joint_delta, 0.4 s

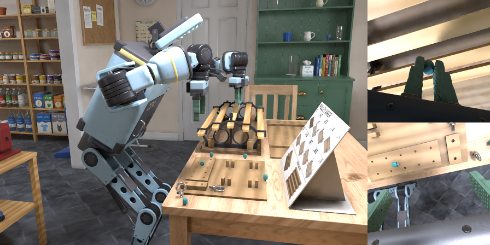R joints 137 76 -85 119 -76 107 -134, 402 -380 1007, 0 0 -100, 0 -100 0, 110. L joints 124 37 -80 102 95 -101 35, 509 169 963, 1 -1 -100, 50 87 0, 15. Torso joints 355. Base. Camera 595 -1508 1250, -21 95 -23, 98 21 -2

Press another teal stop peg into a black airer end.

R502499501499501502500500 L470699525621507491241485 T499 B500500500
